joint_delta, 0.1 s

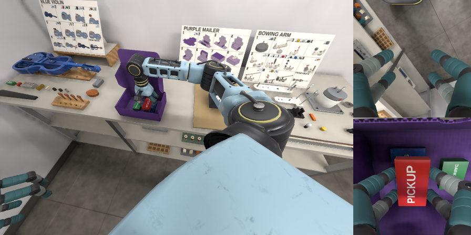R joints 67 47 -69 88 75 -93 4, 522 -252 54, -1 1 -100, 83 56 0, 38, tips 18 -26 130, 19 28 131, -19 27 131, -19 -27 130. L joints 73 68 -60 129 98 -98 -29, 369 209 176, 0 -14 -99, 0 99 -14, 50, tips 19 33 131, 19 -33 131, -19 -33 131, -19 33 131. Torso joints 701. Base. Head -45 55. Camera 105 -52 540, 40 -41 -82, -71 -70 0

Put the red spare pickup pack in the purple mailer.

R490501481494492531498485t500512497i500481494m500481494r500518495 L499500499500499501500501i500499501m500501500r500500500 B500500500 E501500
